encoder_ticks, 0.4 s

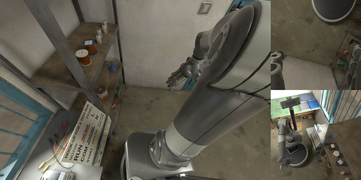R joints 14 2 -18 120 -18 69 -141, 406 -215 332, 0 0 -100, 0 100 0, 152, tips 0 -92 176, 30 90 178, 0 90 178, -30 90 178. Torso joints 755. Base. Camera 12 147 869, 58 -8 -81, -13 -99 0
2208,2069,1842,3411,1841,2829,439,152,0,-92,176,30,90,178,0,90,178,-30,90,178,755,0,0,2048

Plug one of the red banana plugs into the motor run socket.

2207,2068,1842,3412,1841,2828,441,152,0,-92,176,30,90,178,0,90,178,-30,90,178,755,0,0,2203
